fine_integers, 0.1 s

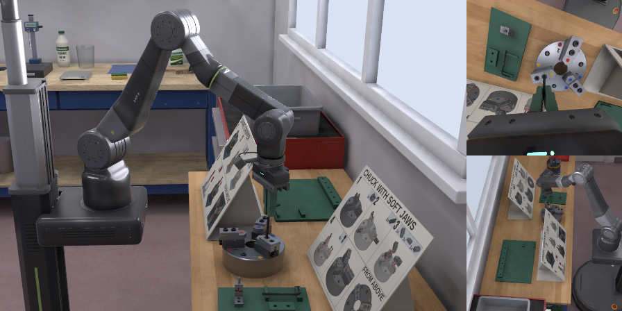R 520 -306 176, 1 0 -100, -39 92 -1, 6. Base. Camera 332 -1647 805, 6 94 -33, 100 -6 1
52031,-30560,17627,-6238,30645,-37,595,0,0,0

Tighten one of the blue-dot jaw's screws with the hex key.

51727,-30609,17624,-8918,29624,217,27,1,13,0
